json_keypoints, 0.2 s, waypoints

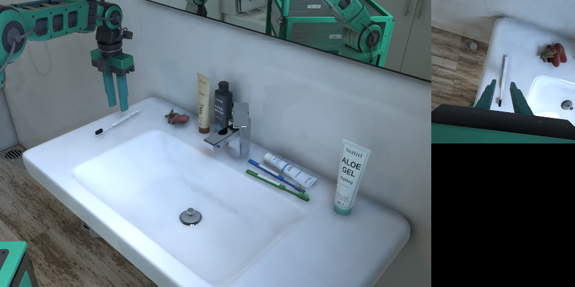R 533 611 930, 0 0 -100, 80 -60 0, 40. Camera 793 -564 1550, 3 84 -55, 100 -3 0
{"arm": {"points": [532.9, 610.8, 1050.4, 508.7, 628.9, 930.4, 556.9, 593.0, 930.3]}}

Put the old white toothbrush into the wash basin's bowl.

{"arm": {"points": [534.1, 610.8, 1031.7, 509.9, 628.9, 911.7, 558.1, 593.0, 911.6]}}
